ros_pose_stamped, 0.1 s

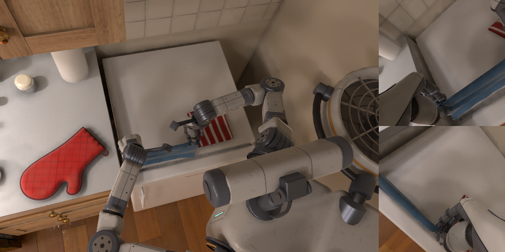R 272 -188 124, -43 33 -84, 67 -50 -54, 0, tips 16 43 122, 20 57 125, 4 54 124, -12 51 122, -28 53 109. L 419 -40 115, -14 15 -98, -67 71 20, 0, tips 14 -39 125, 21 -51 126, 4 -51 125, -13 -47 121, -28 -49 109. Camera 228 232 1252, 7 -38 -92, -86 -48 14
right_pose: {position: {x: 0.2724, y: -0.1882, z: 0.1239}, orientation: {x: -0.858, y: -0.430, z: 0.125, w: 0.253}}
right_gripper: {position: 0.0000}
right_thumb: {thumb_x: 0.0160, thumb_y: 0.0425, thumb_z: 0.1224}
right_index: {index_x: 0.0203, index_y: 0.0567, index_z: 0.1251}
right_middle: {middle_x: 0.0036, middle_y: 0.0540, middle_z: 0.1242}
right_ring: {ring_x: -0.0121, ring_y: 0.0512, ring_z: 0.1215}
right_little: {little_x: -0.0278, little_y: 0.0529, little_z: 0.1091}
left_pose: {position: {x: 0.4190, y: -0.0404, z: 0.1152}, orientation: {x: 0.367, y: -0.924, z: -0.095, w: 0.036}}
left_gripper: {position: 0.0000}
left_thumb: {thumb_x: 0.0145, thumb_y: -0.0394, thumb_z: 0.1248}
left_index: {index_x: 0.0212, index_y: -0.0513, index_z: 0.1258}
left_middle: {middle_x: 0.0041, middle_y: -0.0512, middle_z: 0.1250}
left_ring: {ring_x: -0.0126, ring_y: -0.0472, ring_z: 0.1212}
left_little: {little_x: -0.0279, little_y: -0.0491, little_z: 0.1093}

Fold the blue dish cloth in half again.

right_pose: {position: {x: 0.2709, y: -0.1868, z: 0.1240}, orientation: {x: -0.856, y: -0.429, z: 0.126, w: 0.257}}
right_gripper: {position: 0.0006}
right_thumb: {thumb_x: 0.0163, thumb_y: 0.0507, thumb_z: 0.1193}
right_index: {index_x: 0.0200, index_y: 0.0488, index_z: 0.1222}
right_middle: {middle_x: 0.0037, middle_y: 0.0526, middle_z: 0.1235}
right_ring: {ring_x: -0.0121, ring_y: 0.0518, ring_z: 0.1215}
right_little: {little_x: -0.0276, little_y: 0.0536, little_z: 0.1091}
left_pose: {position: {x: 0.4175, y: -0.0389, z: 0.1142}, orientation: {x: 0.367, y: -0.924, z: -0.099, w: 0.038}}
left_thumb: {thumb_x: 0.0161, thumb_y: -0.0561, thumb_z: 0.1182}
left_index: {index_x: 0.0202, index_y: -0.0403, index_z: 0.1215}
left_middle: {middle_x: 0.0044, middle_y: -0.0479, middle_z: 0.1233}
left_ring: {ring_x: -0.0126, ring_y: -0.0471, ring_z: 0.1212}
left_little: {little_x: -0.0279, little_y: -0.0490, little_z: 0.1093}
